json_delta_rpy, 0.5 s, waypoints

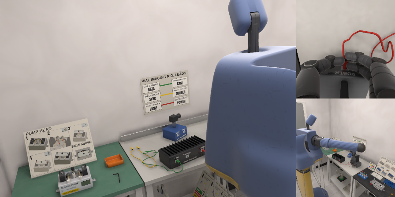R 580 -516 42, 5 -1 -100, 22 97 0, 1, tips 0 -14 158, 15 6 159, -15 13 159. Base. Camera -505 833 860, 81 -52 -29, -56 -82 -11

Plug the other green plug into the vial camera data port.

{"arm": {"position": {"x": 1.3, "y": -0.5, "z": 2.6}, "rotation": {"roll": 0.0, "pitch": 0.0, "yaw": -0.1}, "grip": 0.15, "thumb": {"thumb_x": 0.0, "thumb_y": -8.6, "thumb_z": 0.9}, "index": {"index_x": 0.0, "index_y": 15.6, "index_z": 1.4}, "middle": {"middle_x": 0.0, "middle_y": 9.0, "middle_z": 1.0}}, "base": {"forward": -0.4, "left": -0.4, "turn_left": 0.0}}
